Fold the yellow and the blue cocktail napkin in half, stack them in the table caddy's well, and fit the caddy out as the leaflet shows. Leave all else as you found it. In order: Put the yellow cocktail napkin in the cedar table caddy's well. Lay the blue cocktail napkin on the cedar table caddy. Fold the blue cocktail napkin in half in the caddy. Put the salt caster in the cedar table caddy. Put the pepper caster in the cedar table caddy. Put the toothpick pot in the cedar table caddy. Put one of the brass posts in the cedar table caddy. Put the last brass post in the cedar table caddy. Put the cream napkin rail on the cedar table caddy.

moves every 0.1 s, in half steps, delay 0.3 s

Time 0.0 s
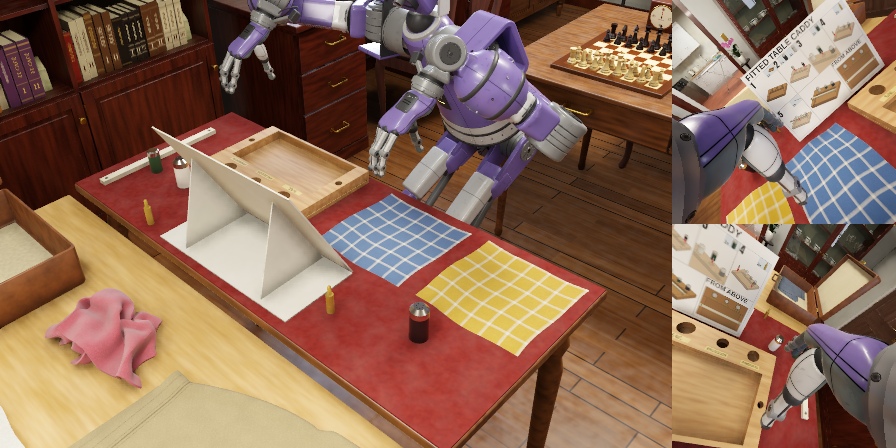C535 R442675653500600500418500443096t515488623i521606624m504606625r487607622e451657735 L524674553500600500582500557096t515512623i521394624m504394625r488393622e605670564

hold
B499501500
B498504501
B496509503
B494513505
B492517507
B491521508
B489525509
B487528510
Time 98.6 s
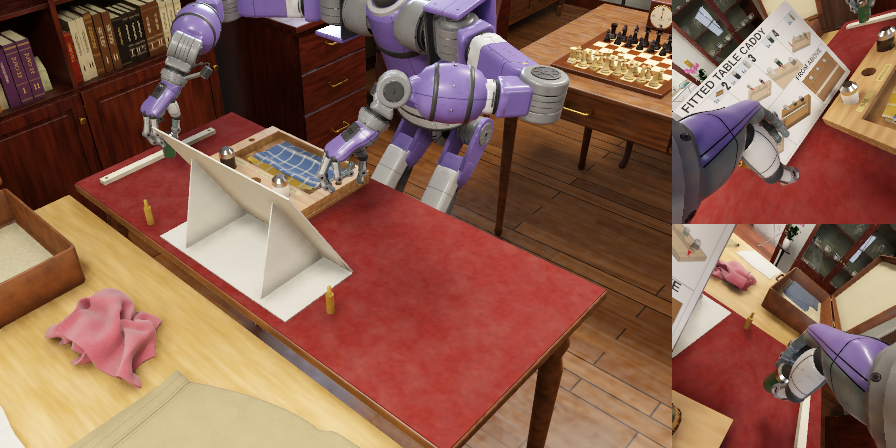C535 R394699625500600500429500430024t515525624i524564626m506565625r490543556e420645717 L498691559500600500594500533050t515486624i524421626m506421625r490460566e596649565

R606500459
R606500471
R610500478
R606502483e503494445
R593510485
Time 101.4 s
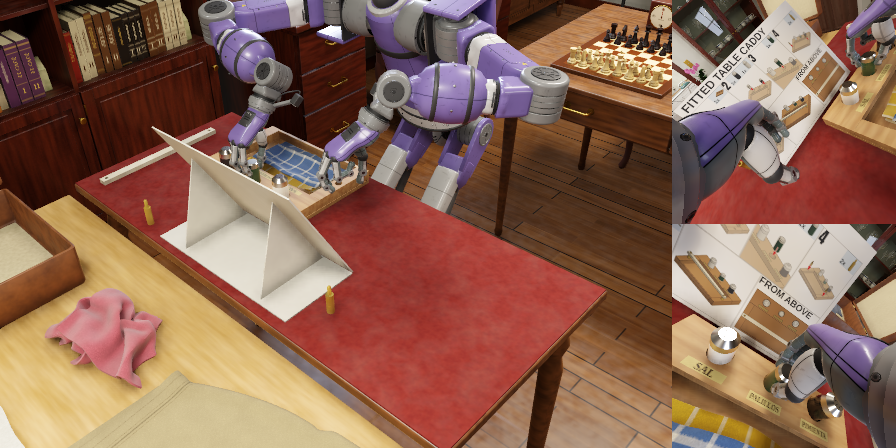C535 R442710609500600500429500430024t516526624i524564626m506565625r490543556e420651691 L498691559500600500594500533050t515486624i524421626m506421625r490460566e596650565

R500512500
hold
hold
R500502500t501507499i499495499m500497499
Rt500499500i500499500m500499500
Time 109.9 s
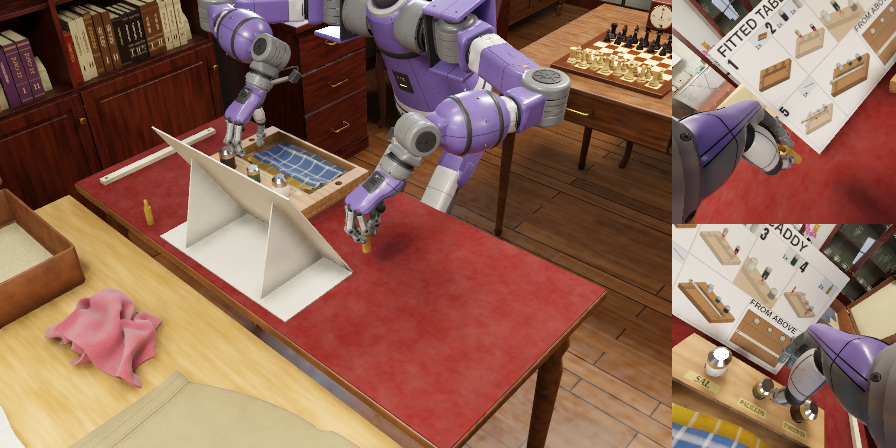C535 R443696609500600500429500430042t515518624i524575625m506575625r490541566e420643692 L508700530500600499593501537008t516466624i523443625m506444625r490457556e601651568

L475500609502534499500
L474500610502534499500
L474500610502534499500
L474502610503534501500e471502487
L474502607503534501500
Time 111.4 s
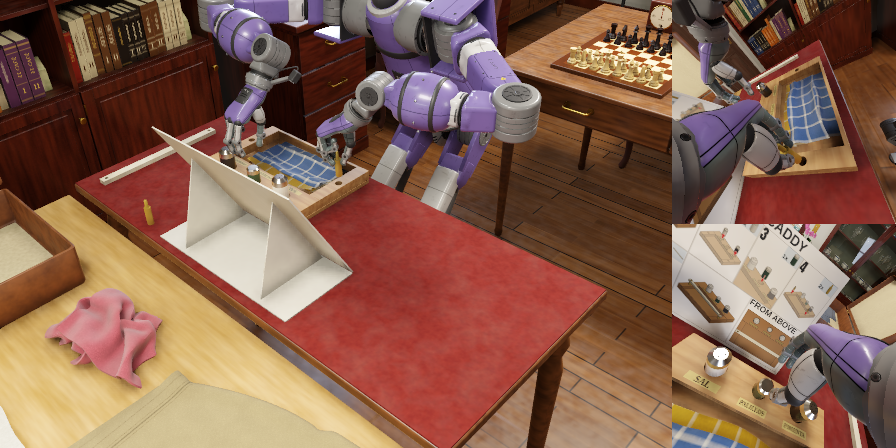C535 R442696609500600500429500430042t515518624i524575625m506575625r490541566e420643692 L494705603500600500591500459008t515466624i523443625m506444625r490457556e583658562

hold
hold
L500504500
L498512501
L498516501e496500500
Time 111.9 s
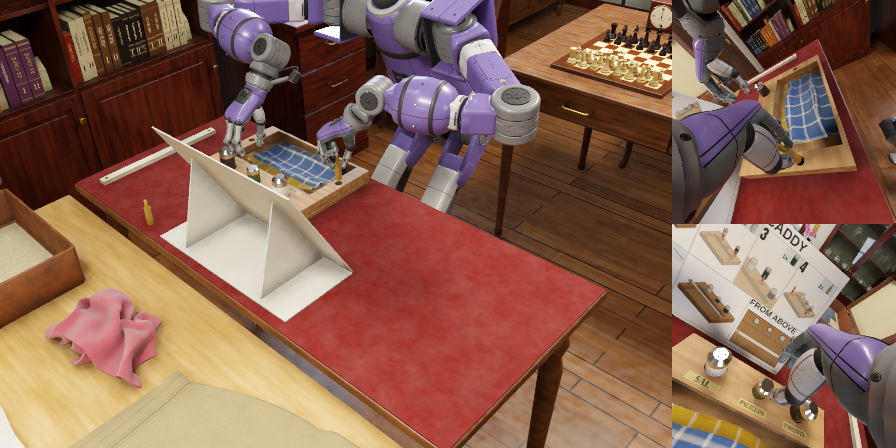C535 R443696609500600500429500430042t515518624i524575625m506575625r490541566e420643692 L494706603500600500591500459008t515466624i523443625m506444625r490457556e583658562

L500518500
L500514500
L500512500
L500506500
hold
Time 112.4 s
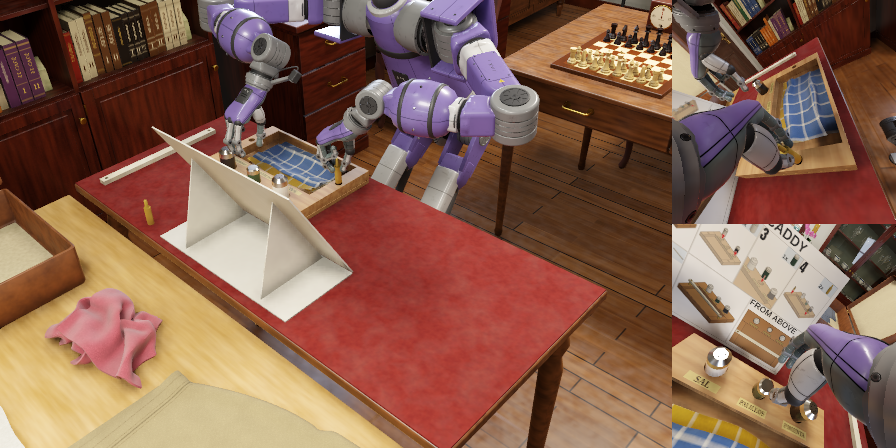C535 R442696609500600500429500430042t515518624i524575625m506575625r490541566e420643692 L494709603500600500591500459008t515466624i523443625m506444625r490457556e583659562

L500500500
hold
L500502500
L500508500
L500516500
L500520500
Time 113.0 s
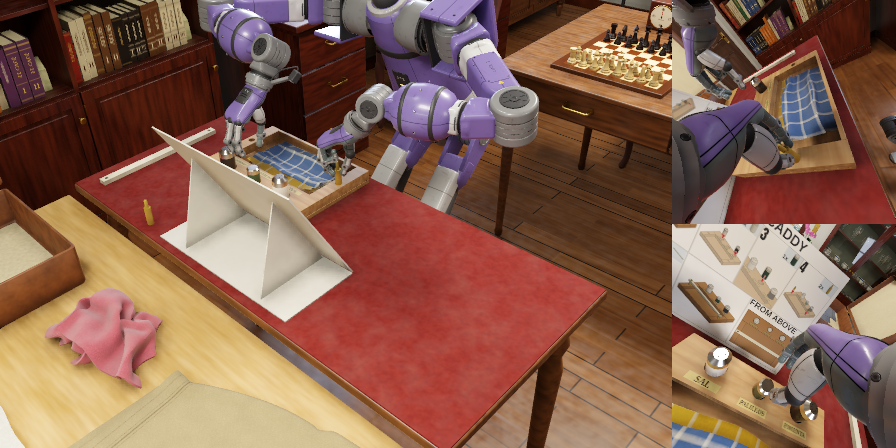C535 R443696609500600500429500430042t515518624i524575625m506575625r490541566e420643692 L494711603500600500591500459008t515466624i523443625m506444625r490457556e583659562

L500520500
L500512500
hold
hold
Lt499494498i500504499m500503499
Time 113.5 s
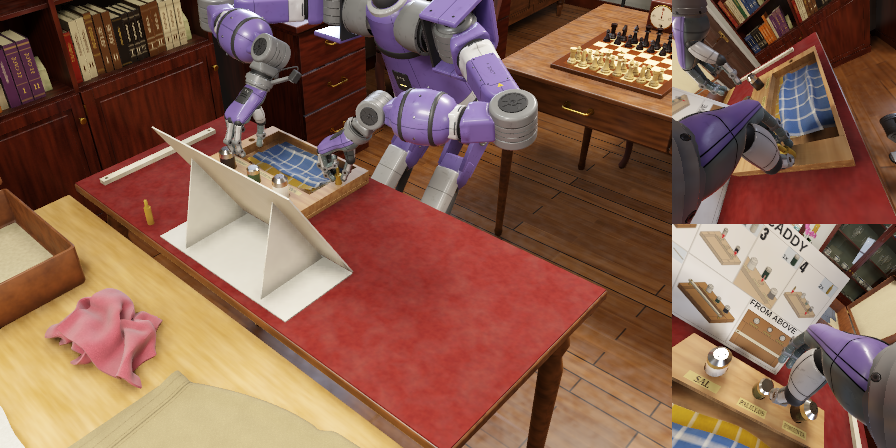C535 R443696609500600500429500430042t515518624i524575625m506575625r490541566e420643692 L493715603500600500591500459008t515466624i523443625m506444625r490457556e583661562

Lt500498500i500501500m500501500
Lt500501500i500499500m500499500
Lt500501500i499498500m500499500
L500502500t500502500i500498500m500498500
Lt500502500i500497500m500497500
Lt500505500i500494500m500492500r500501501
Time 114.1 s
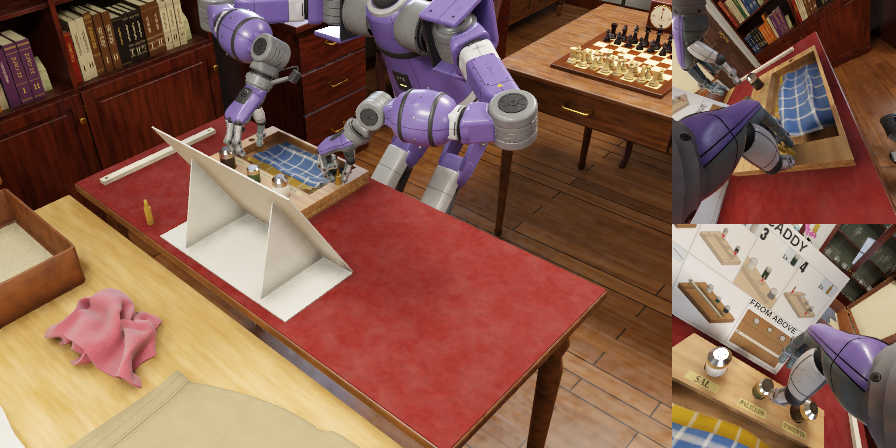C535 R443696609500600500429500430042t515518624i524575625m506575625r490541566e420643692 L494715603500600500591500459011t515468624i524442625m506442625r490457556e583661562

Lt500506500i500492500m500491500r500501505
Lt500504500r500501505
Li500496500r500501505
Lm501499500r500501505
Lr500501504
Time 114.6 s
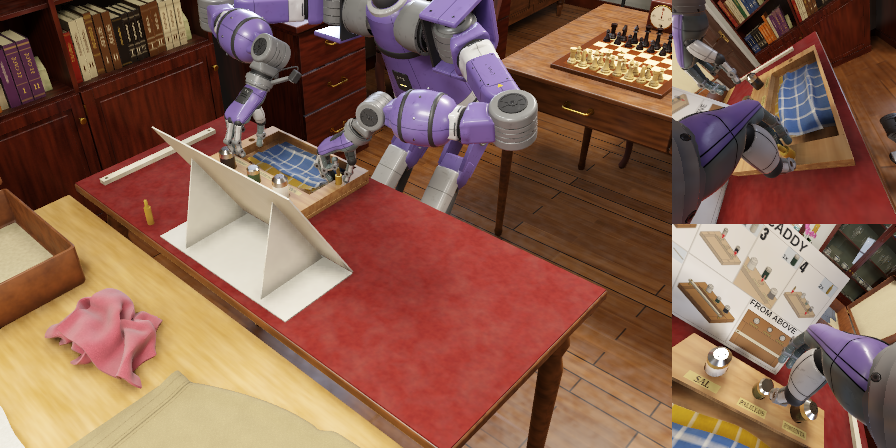C535 R443696609500600500429500430042t515518624i524575625m506575625r490541566e420643692 L493715603500600500591500459026t515474624i524433625m506433625r490458560e583661562

Lr500501503
hold
hold
R487500498500498500500t500505500i500496500m500495500 L500490500
R470500496 L500478500
R442500496500496500500i500496500 L500458500
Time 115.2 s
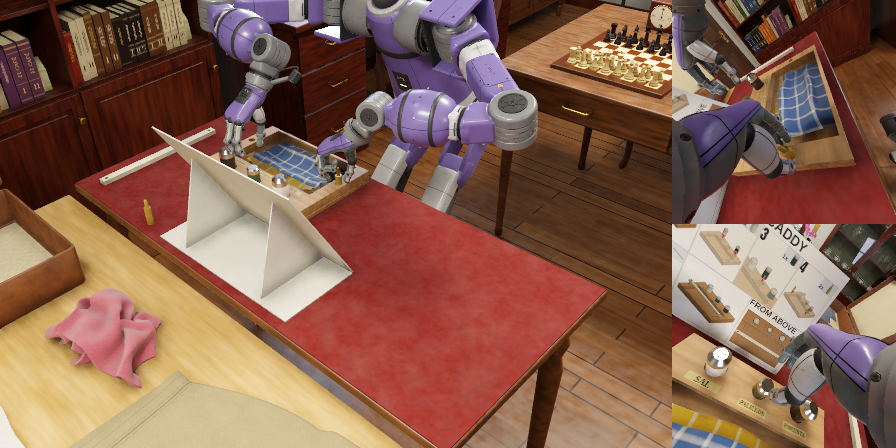C535 R443696609500600500429500430042t515518624i524575625m506575625r490541566e420643692 L493715603500600500591500459028t515475624i523432625m507432625r490460566e583661562

R420500493500494500500t500503499i500499500 L500442500
R403500489500492500500t500508499i500497500m500497499r500500498 L500434500
R393502483500490500500t500501500i500500501m500499500r500499500 L500434500
R394502476500490500500t500504499i500498499m500497499r500500499 L500450500
R395504466498490501500t499496500i500501500m500502500r500500501 L500468500
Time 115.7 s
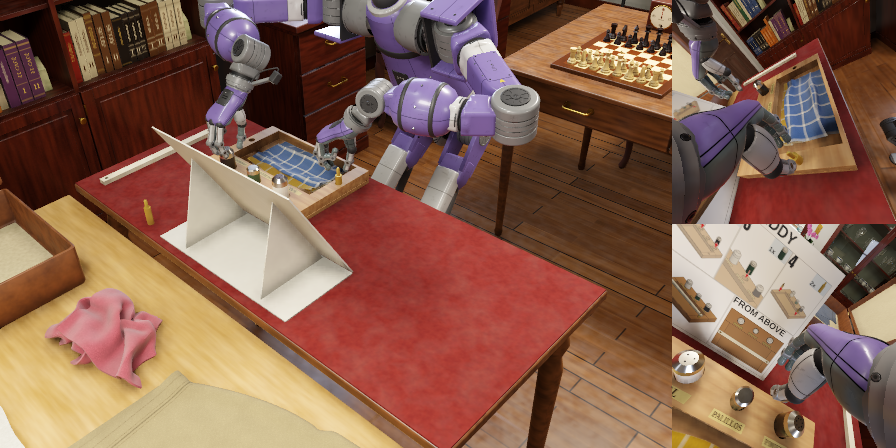C535 R426696608500600500432500426030t516525624i524571625m506570625r490541565e419643698 L494704603500600500591500459028t515475624i523432625m507432625r490460566e583657561

R401506453498490501500 L500486500
R409508442498490501500i500501501m500502501
R415510434498492501500
R421512428498492501500
R433514432499492503500
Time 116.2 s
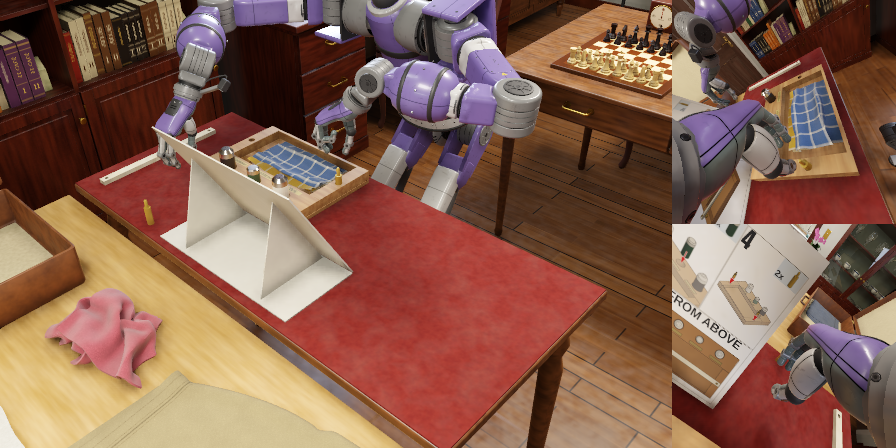C535 R400697598500600500439501420032t515524624i524571625m506570625r490541565e420645692 L494696603500600500591500459028t515475624i523432625m507432625r490460566e582654561

R444520443499494503500
R466524464
R486526483498498501500
R497516495
hold
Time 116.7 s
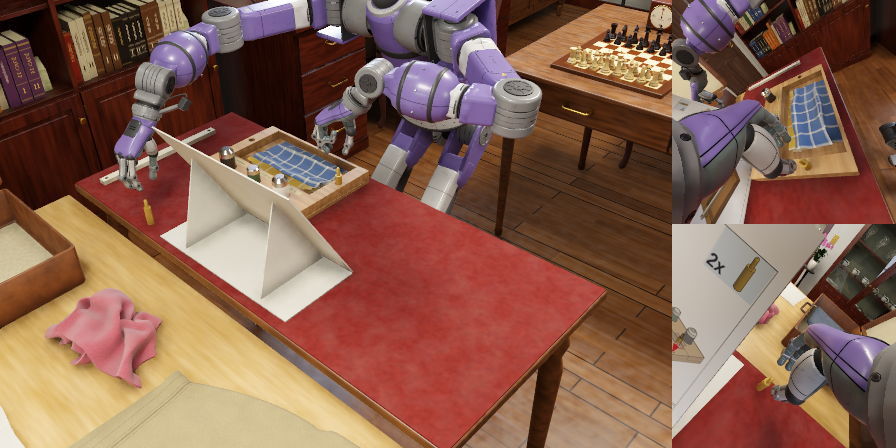C535 R384702583500600500444501417032t515523624i524571626m506570625r490541566e427650671 L494696603500600500591500459028t515475624i523432625m507432625r490460566e582654561

hold
hold
hold
R501508497
R501518497
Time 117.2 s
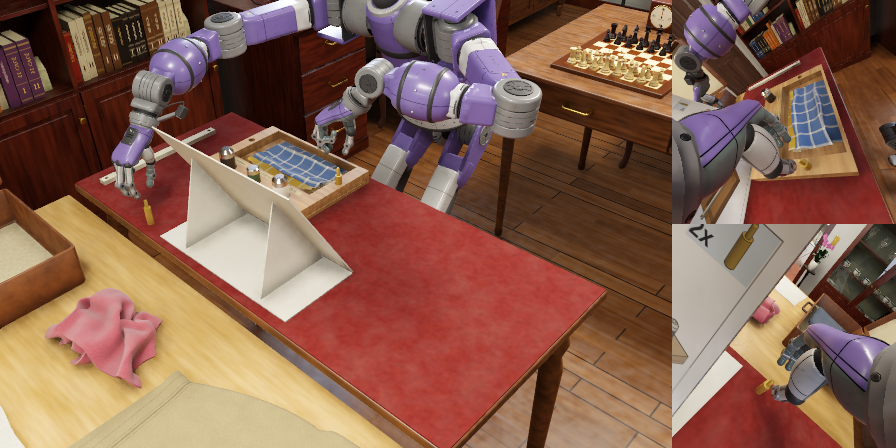C535 R383704582500600500445500417032t515523624i524571626m506570625r490541566e427651671 L494696603500600500591500459028t515475624i523432625m507432625r490460566e582654561

R502534499
R502544499
R502546499
R500542500
R498534501
R500524500
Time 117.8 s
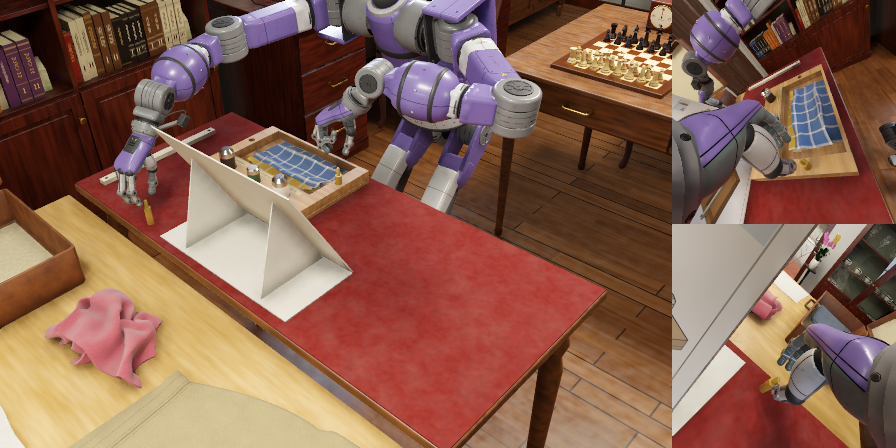C535 R383711582500600500445500417032t515523624i524571626m506570625r490541566e428656669 L494696603500600500591500459028t515475624i523432625m507432625r490460566e582654561

R500512500
hold
hold
hold
Rt500504501i500494500m500495500
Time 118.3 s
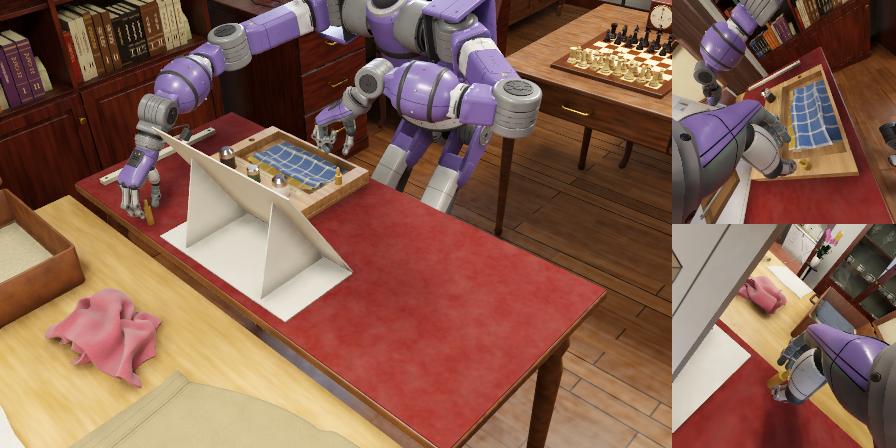C535 R383718582500600500445500417032t515523624i524571626m506570625r490541566e429658669 L494696603500600500591500459028t515475624i523432625m507432625r490460566e582654561

hold
Rt500504501i500493500m500494500
Rt500505500i500493500m500494500
Rt500506500i500494500m500494500
Rt500506500i500493500m500494500
Rt500506500i500493500m500494500
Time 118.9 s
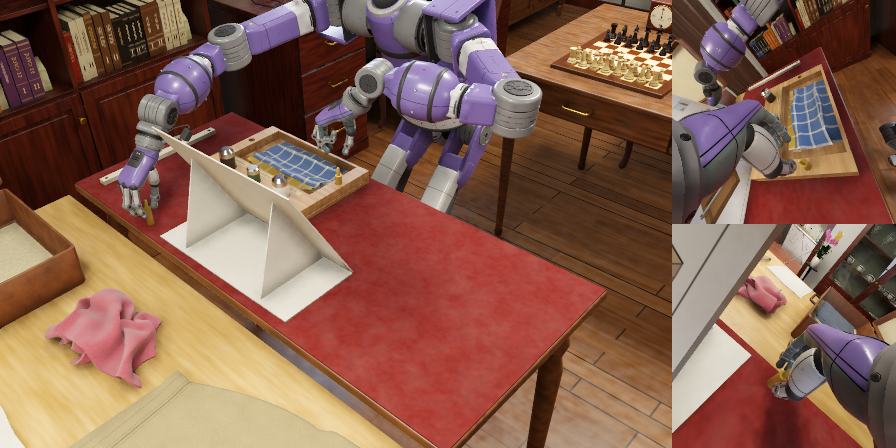C535 R383718582500600500445500417020t515528625i524563626m506563626r490541566e429658669 L494696603500600500591500459028t515475624i523432625m507432625r490460566e582654561

Rt500506500i500493500m500494500
Rt500504499i500497499m500498499
R500502500t501509497i499497498m500497498r500500499
Rt501513495i498496497m499495496r500500497
hold
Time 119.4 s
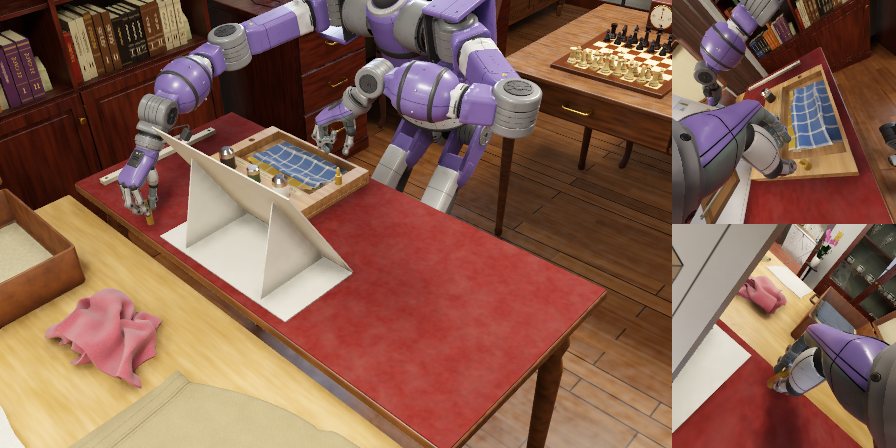C535 R383718582500600500445500417009t515532626i524555627m507557627r490541566e429658669 L494696603500600500591500459028t515475624i523432625m507432625r490460566e582654561

Ri499495498r500500497
Rt501510497r500500497
Ri499494498
Rr500501497
hold
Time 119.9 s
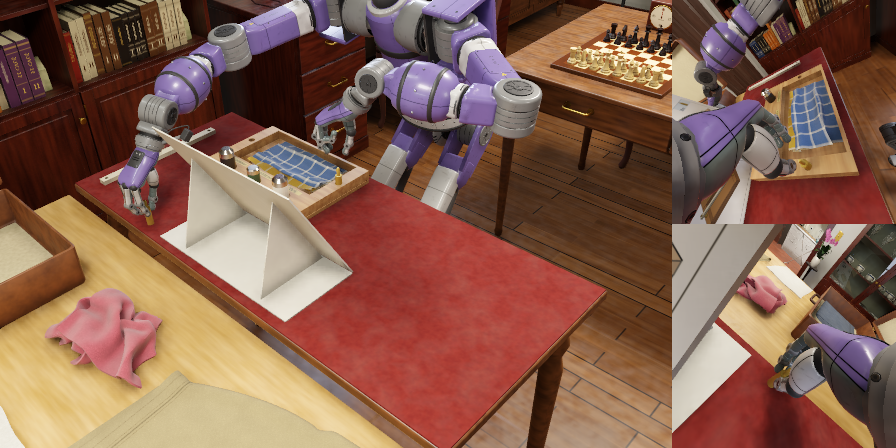C535 R383718582500600500445500417007t515534624i524556625m506558625r490541561e429658669 L494696603500600500591500459028t515475624i523432625m507432625r490460566e582654561

R500494500
R500482500t500507498i499496499m500496499r500501498
R500464500
R500442500
R500426500
R500420500
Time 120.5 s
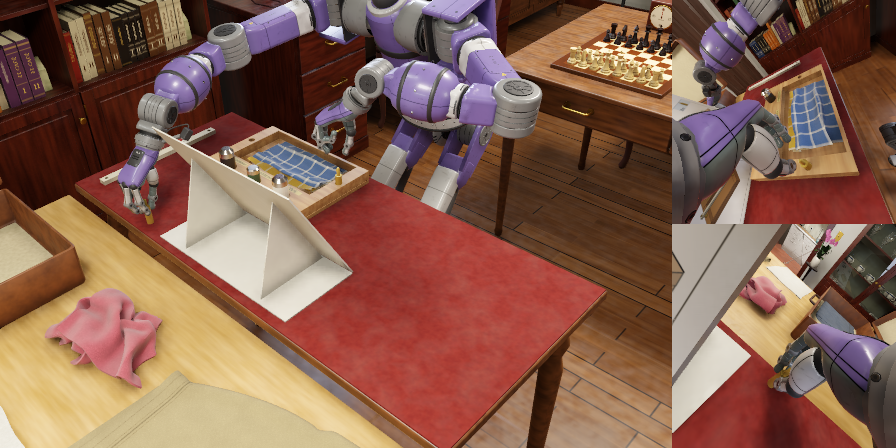C535 R383716582500600500445500417008t515534624i524556626m506558626r490542558e429657669 L494696603500600500591500459028t515475624i523432625m507432625r490460566e582654561

R500434500t500509497m500495497
R500452500t500510497i498495498m500494497r500501499
R500474500
Rt501510497
hold
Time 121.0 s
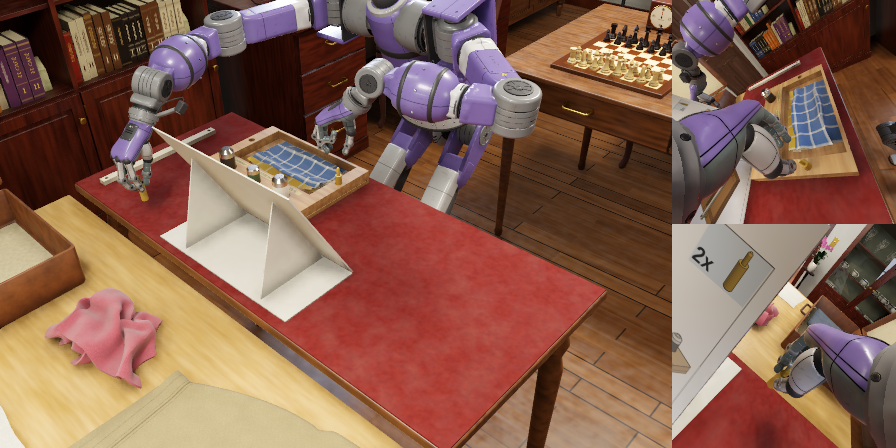C535 R383699582500600500445500417007t515534624i524555626m506558625r490542557e427648671 L494696603500600500591500459028t515475624i523432625m507432625r490460566e582654561

hold
B496498500
B486491499
B474483498
B466477498
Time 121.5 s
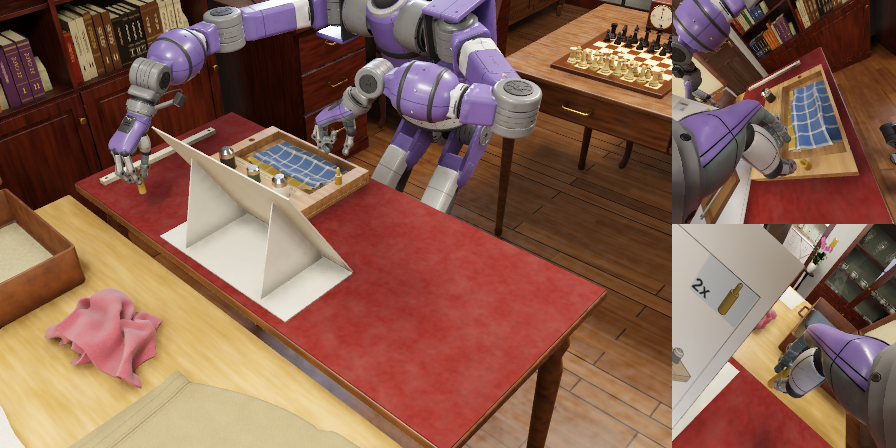C535 R383696582500600500445500417007t515534624i523555626m506558625r490543556e427648671 L494696603500600500591500459028t515475624i523432625m507432625r490460566e582654561

B465476498
B473481498
B486491499
hold
hold
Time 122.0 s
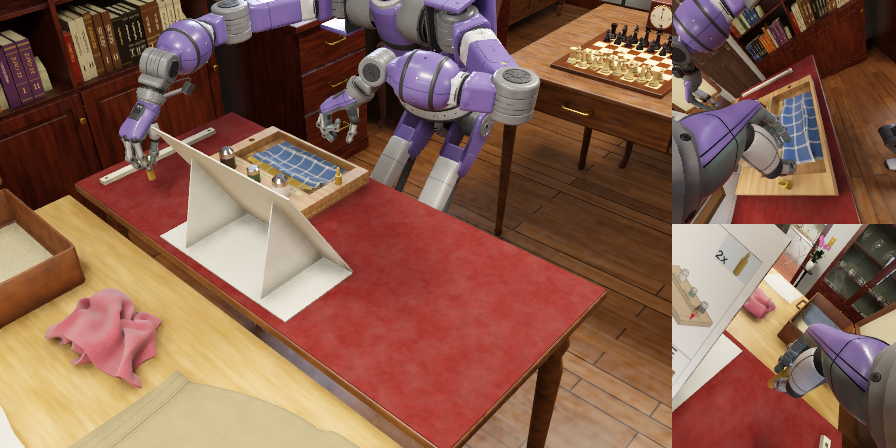C535 R386696601500600499444499417007t515534624i523555626m506558625r490543556e431648690 L497696621500600500591500459028t515475624i523432625m507432625r490460566e585654579

hold
hold
hold
hold
hold
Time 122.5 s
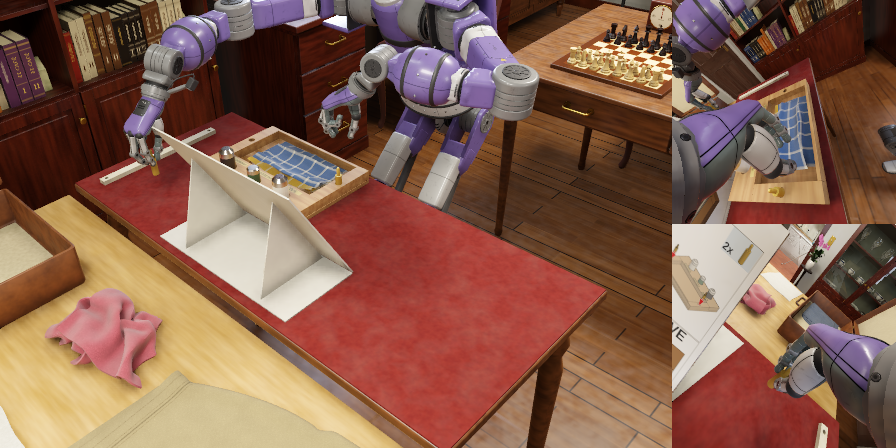C535 R387697602500600500444500417007t515534624i523555626m506558625r490543556e431648690 L497696622500600500591500459028t515475624i523432625m507432625r490460566e585654580

R508500509
R519500524500498500500
R535498544500496500500
R551498560500494500500
R564498574500492500500
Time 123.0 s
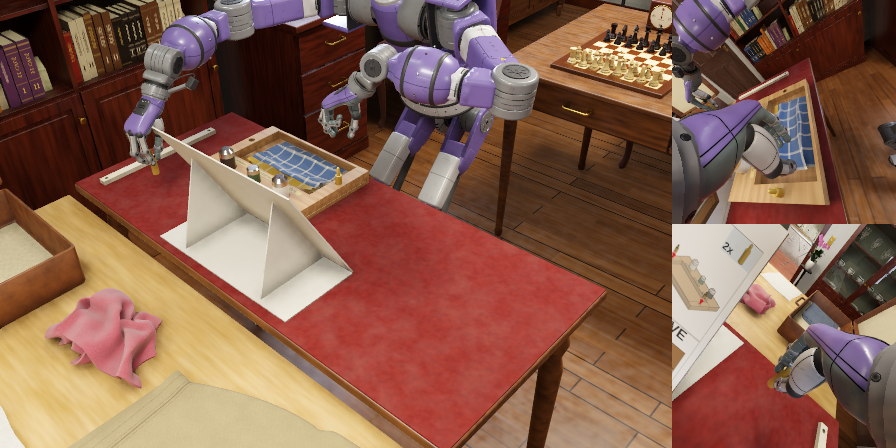C535 R388697603500600500444500417007t515534624i523555626m506558625r490543556e429648694 L497696623500600500591500459028t515475624i523432625m507432625r490460566e585654580

R571500583502490499500t500510497
R572500585501490497500 L500498500
R572500585501492497500
R571500583501492497500
R571500583502490499500
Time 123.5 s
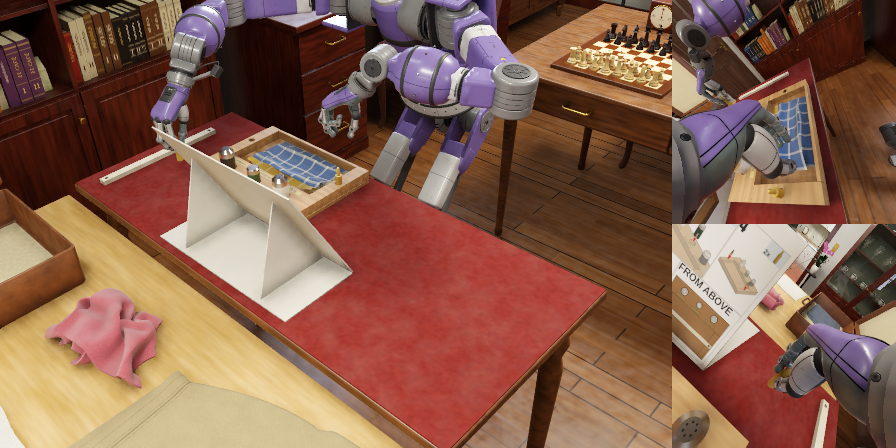C535 R402696621499600500450499414007t515534624i523555626m506558625r490543556e423647720 L497696623500600500591500459028t515475624i523432625m507432625r490460566e585654580

R572500585502490499500
R572500585502490499500e516494583
R573502587502492496500e520494583
R569504583501492497500e525496578
R558524568502492499500
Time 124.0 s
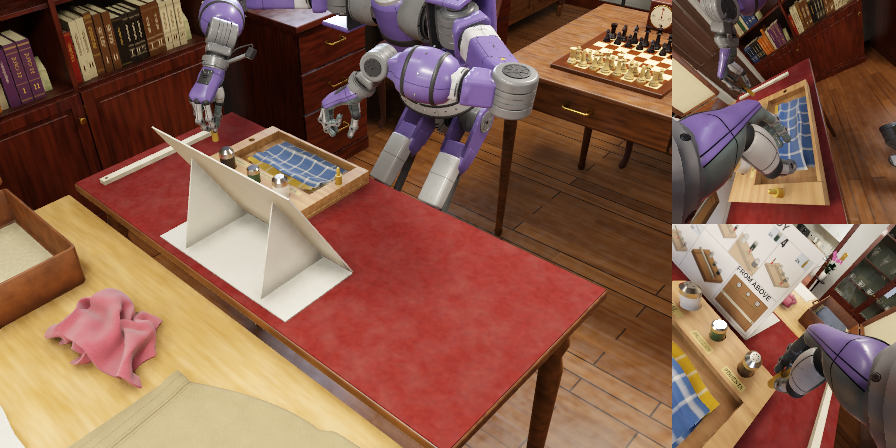C535 R421696643499600499456499410007t515534624i523555626m506558625r490543556e425647743 L497696623500600500591500459028t515475624i523432625m507432625r490460566e585654580

R541542548502494499500
R523548528
R509536511
R501518502
R500506500
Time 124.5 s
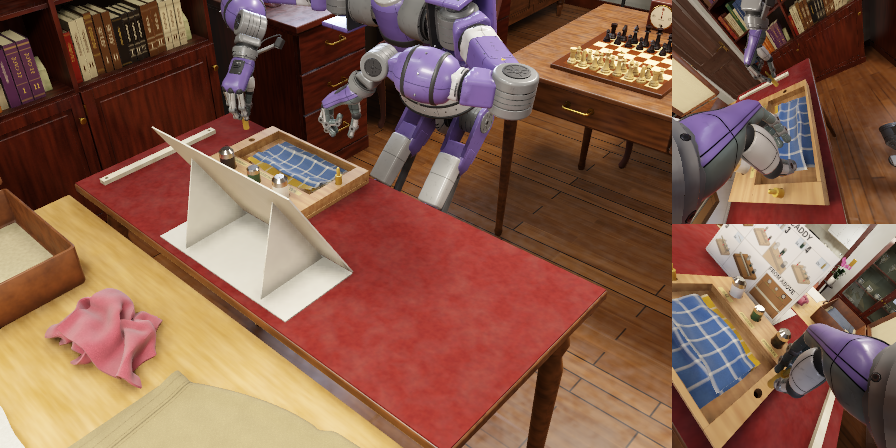C535 R436702660499600500462500408007t515534624i523555626m506558625r490543556e430648757 L497696623500600500591500459028t515475624i523432625m507432625r490460566e585654580

hold
hold
hold
R501506497
R502512496
R503518498
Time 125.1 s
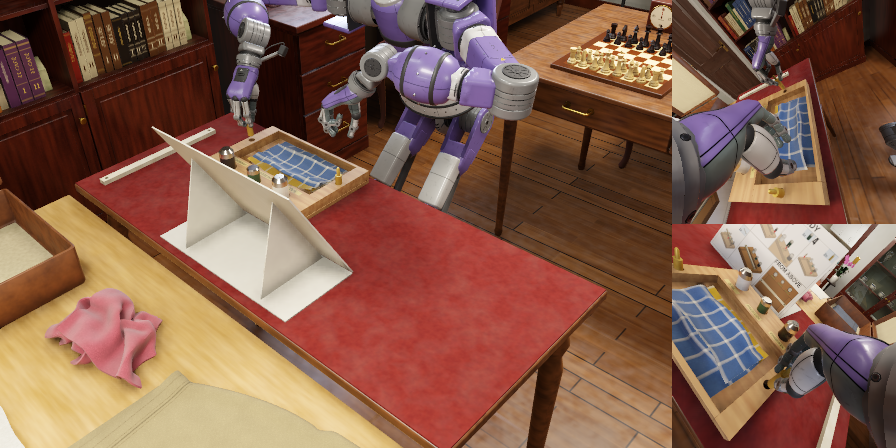C535 R436706661500600500462500408007t515534624i523555626m506558625r490543556e430649757 L497696623500600500591500459028t515475624i523432625m507432625r490460566e585654580

R502518499
R500516500
R500512500
hold
R500502500
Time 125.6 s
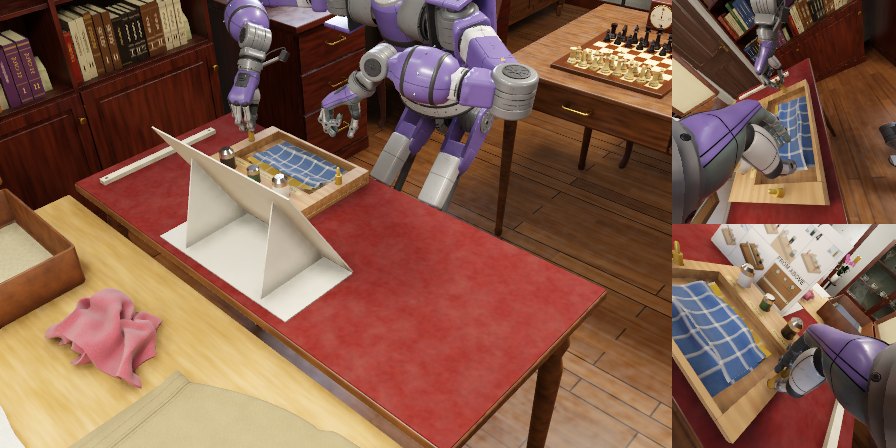C535 R437710661500600500462500408007t515534624i523555626m506558625r490543556e430651756 L497696623500600500591500459028t515475624i523432625m507432625r490460566e585654580

hold
hold
R500508500
R500516500
R500522500
R500520500
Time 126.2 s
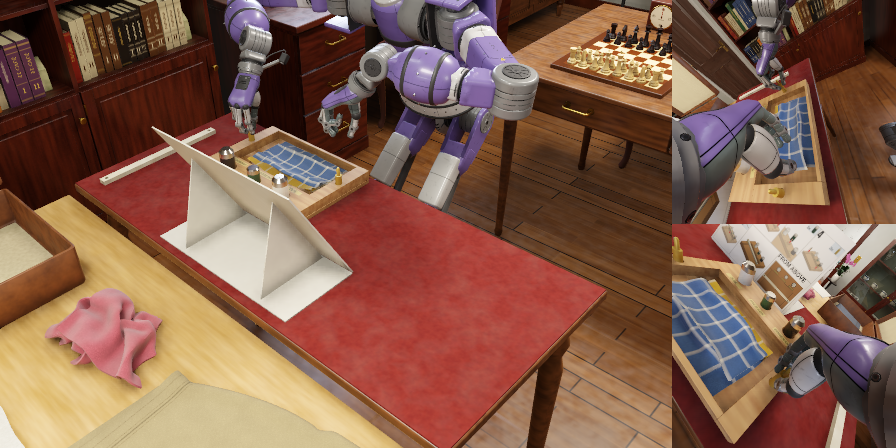C535 R437711661500600500462500408007t515534624i523555626m506558625r490543556e430651756 L497696623500600500591500459028t515475624i523432625m507432625r490460566e585654580

R500512500
hold
hold
R500502500t500505499i500497499m500497499
Rt501500500i500499500m500499500
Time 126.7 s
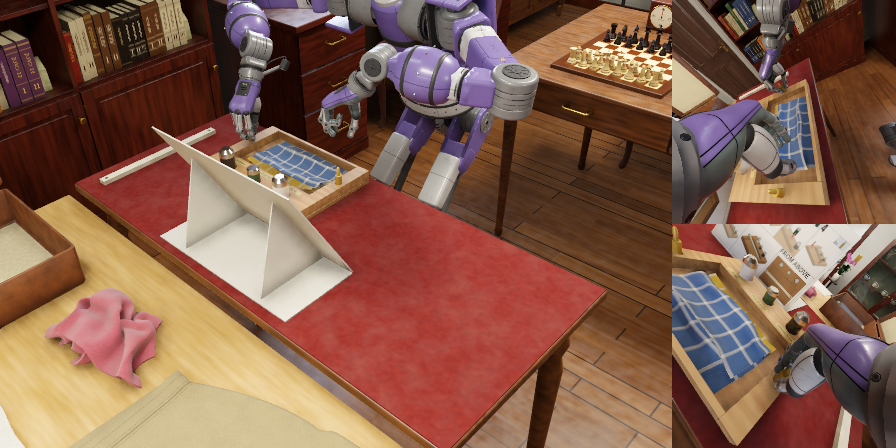C535 R437715660500600500462500408007t515534624i523555626m506558625r490543556e430652756 L497696623500600500591500459028t515475624i523432625m507432625r490460566e585654580

Rt500499500i500501500m500501500
Rt500499500i499502500m500502500
Rt500499500i500503500m500503500
Rt500498500i500504500m500503500
Rt500492500i500511500m500508500r500498504
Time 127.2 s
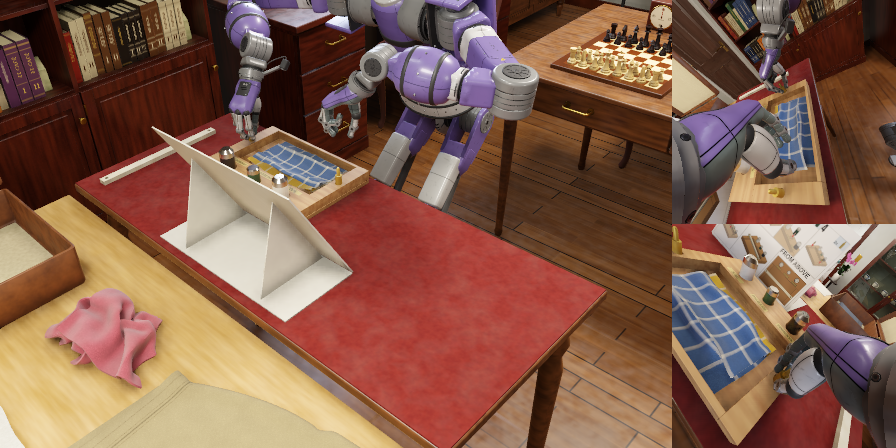C535 R437715660500600500462500408011t515532625i523556626m506559625r490543556e430653756 L497696623500600500591500459028t515475624i523432625m507432625r490460566e585654580

Rr500499505
Rt500495500i500507500r500499505
Rt501500500r500499505
Rr500499504
Rt500501500r500499504
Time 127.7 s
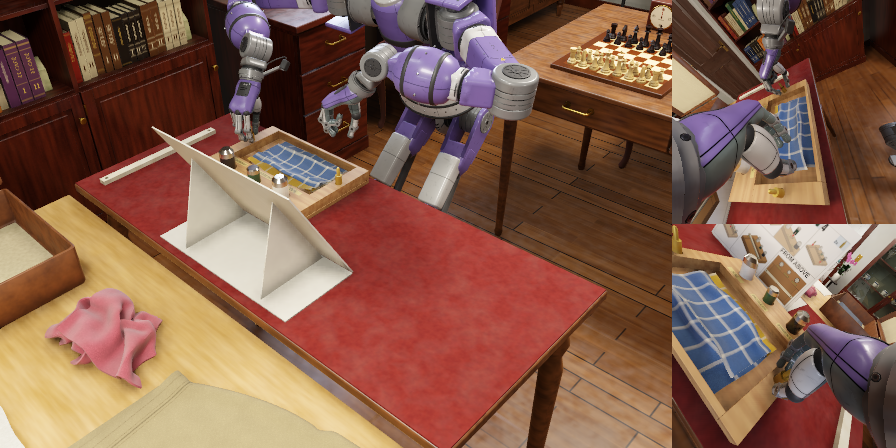C535 R437715660500600500462500408028t514524625i523568626m506568625r490542561e430653756 L497696623500600500591500459028t515475624i523432625m507432625r490460566e585654580

hold
hold
R500486500t500495500i500505500m500505500 L501500495500496500500
R500470500t500494500i500506500m500506500 L506498487500492500500
R498442501 L512496477500484500500
R496424500500504500500 L518494467500476500500
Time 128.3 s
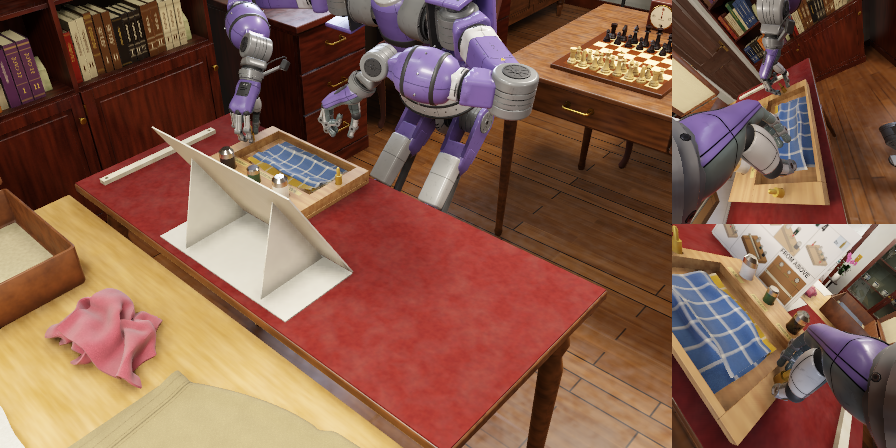C535 R437715660500600500462500408028t515525625i523568626m506568625r490541566e430652756 L497696623500600500591500459028t515475624i523432625m507432625r490460566e586654580

R482438501500516500500 L522494457500472500500
R469464499500528500500 L523494452500468500500
R460488498500536500500 L523494448500466500500
R458502499500538500500e493494481 L522492450500466500500
R458508499500538500500 L522492450500466500500
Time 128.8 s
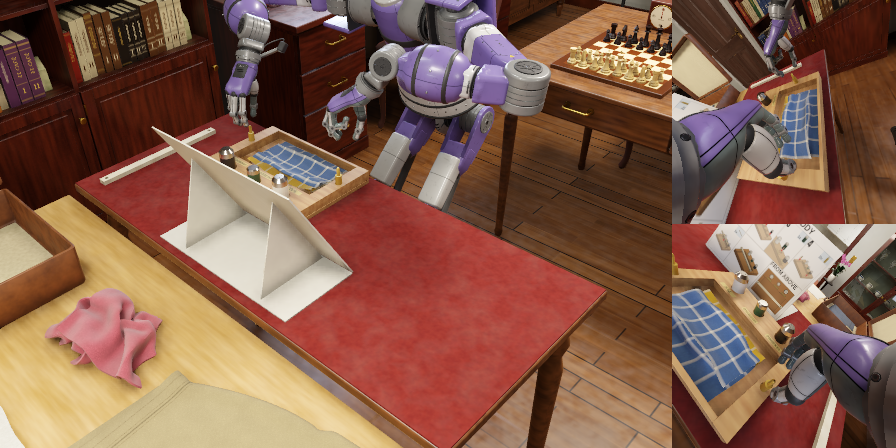C535 R434701661500600500455500411039t515520625i523574626m506574626r490541566e430648757 L501695614500600500597500477028t515475624i523432625m507432625r490460566e595652583

R458508499500538500500 L524492449500466500500
R458508499500538500500 L524492449499466498500
R458508499501538502500 L524492449499466498500
R458508499501538502500 L521492453498468501500
R458508499500538500500 L518494459498474501500
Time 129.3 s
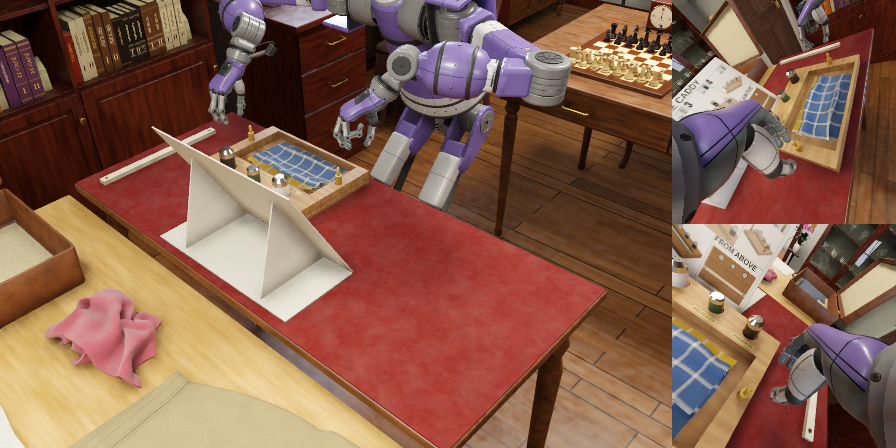C535 R423702660500600500428500431039t515520625i523574626m506574626r490541566e428648752 L507693601500600501600500508028t515475624i523432625m507432625r490460566e605650587

R458508499500538500500 L513496471500482500500
R458508499500538500500 L508498482500488500500
R458508499501538502500 L504500491
R459508501501538502500 L501500497499498498500
R459508501500538500500 L500500500
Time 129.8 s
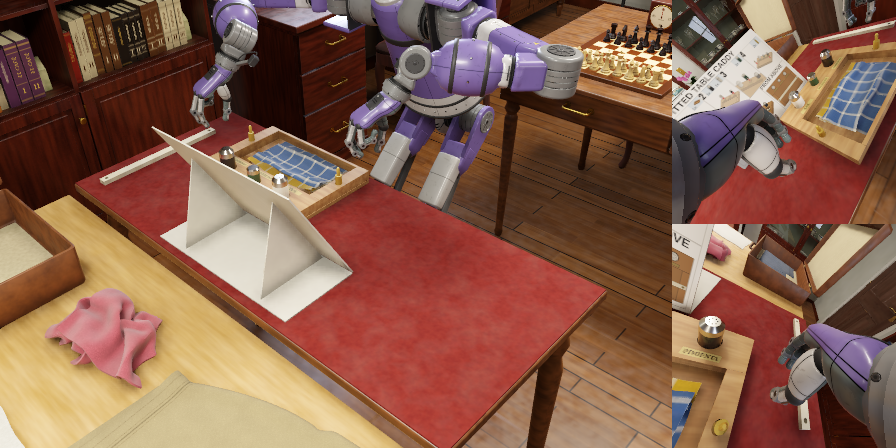C535 R412704660500600500408500460039t515520625i523574626m506574626r490541566e426650745 L512691591500600500595500531028t515475624i523432625m507432625r490460566e610648589

R458508499500538500500
R458508499501538502500
R458508499501538502500e494496462
R458508499500538500500e495498464
R458506499500538500500
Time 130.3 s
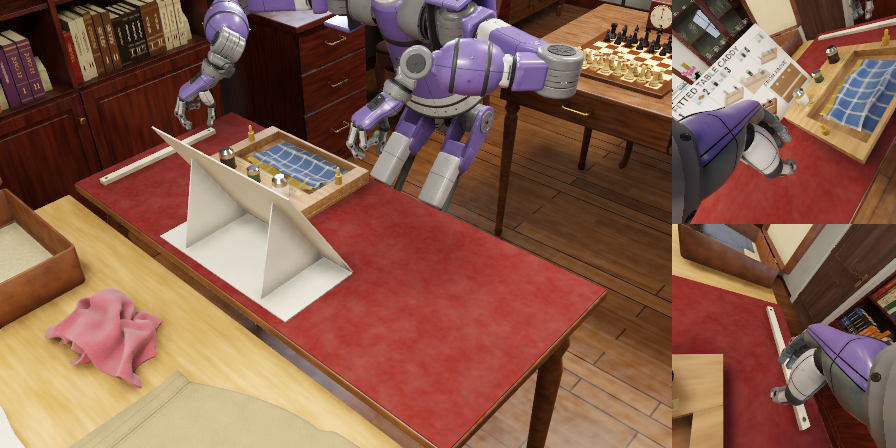C535 R401706660500600500400500493039t515520625i523574626m506574626r490541566e424651737 L512691590500600500595500532028t515475624i523432625m507432625r490460566e610648589

R458508499500538500500
R458508499501538502500
R459508501501538502500
R458508499501538502500
R458508499500538500500
